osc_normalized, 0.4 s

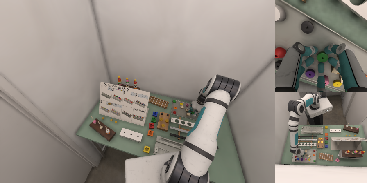R 518 -405 18, 0 0 -100, 76 65 0, 38, tips 0 -27 146, 25 -8 146, 16 22 146, -16 21 146, -26 -9 146. Base. Camera 22 173 878, 69 -10 -72, -14 -99 0

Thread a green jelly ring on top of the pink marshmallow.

[0.000, 0.006, 0.001, 0.000, 0.000, 0.000, 0.68, 0.000, 0.024, 0.000, -0.022, 0.004, 0.000, -0.007, -0.010, 0.001, 0.005, -0.019, 0.001, 0.020, 0.006, 0.000, 0.000, 0.000, 0.000]
